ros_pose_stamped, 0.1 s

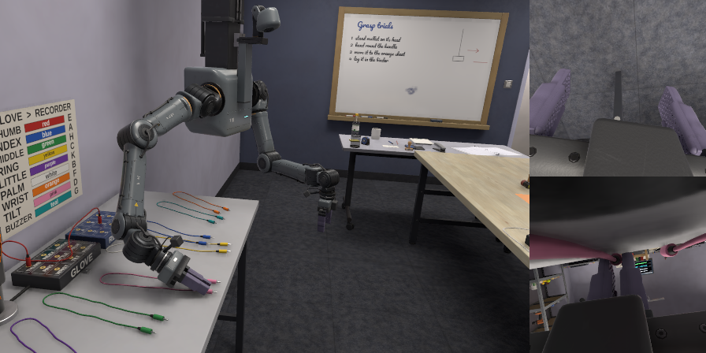R 359 -710 819, 82 27 -50, -31 95 0, 11. L 489 49 746, 0 0 -100, 0 -100 0, 94. Base. Camera 880 -1548 1436, -38 88 -29, 91 41 5
right_pose: {position: {x: 0.3592, y: -0.7098, z: 0.8188}, orientation: {x: -0.137, y: 0.856, z: 0.080, w: 0.493}}
right_gripper: {position: 0.0105}
left_pose: {position: {x: 0.4889, y: 0.0489, z: 0.7457}, orientation: {x: 1.000, y: 0.000, z: 0.000, w: 0.000}}
left_gripper: {position: 0.0940}
base: {forward: 0.0000, left: 0.0000, turn_left: 0.000}

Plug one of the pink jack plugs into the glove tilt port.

right_pose: {position: {x: 0.3585, y: -0.7098, z: 0.8225}, orientation: {x: -0.138, y: 0.857, z: 0.078, w: 0.490}}
right_gripper: {position: 0.0000}
left_pose: {position: {x: 0.4888, y: 0.0492, z: 0.7456}, orientation: {x: 1.000, y: 0.000, z: 0.000, w: 0.000}}
